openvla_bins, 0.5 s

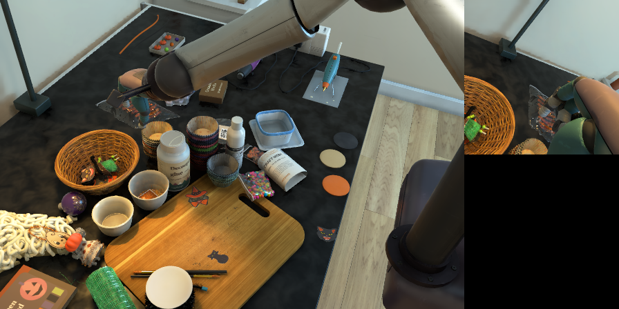R -208 -89 918, -19 58 80, -59 -71 37, 33, tips 15 14 125, 15 80 126, 6 44 74, -10 40 66, -21 39 59. Camera 793, 6 -71 -70

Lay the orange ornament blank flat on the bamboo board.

220 134 132 118 148 139 86 128 128 128 128 128 128 128 128 128 128 128 128 128 128 128
